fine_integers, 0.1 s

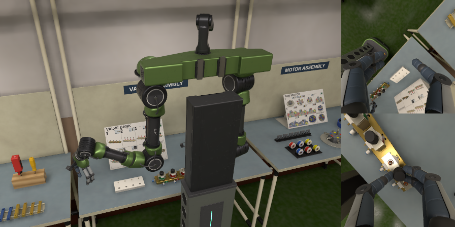R 330 -64 926, 12 20 -97, 86 -51 1, 18, tips 0 -17 145, 12 18 147, -12 17 146. L 122 582 1137, 0 0 -100, 82 57 0, 60, tips 0 39 145, 12 -38 146, -12 -38 147. Base. Camera -1059 483 2111, 84 -26 -48, -30 -95 0
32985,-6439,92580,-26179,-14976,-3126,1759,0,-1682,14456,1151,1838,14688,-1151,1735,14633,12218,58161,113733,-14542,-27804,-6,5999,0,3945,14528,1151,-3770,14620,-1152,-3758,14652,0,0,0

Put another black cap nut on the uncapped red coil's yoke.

31557,-5133,92094,-25521,-15709,-3141,313,0,272,13626,1151,-62,13888,-1152,200,14041,12244,58155,113737,-14543,-27806,-4,6026,0,3949,14523,1151,-3712,14624,-1151,-3790,14656,7,-13,-4
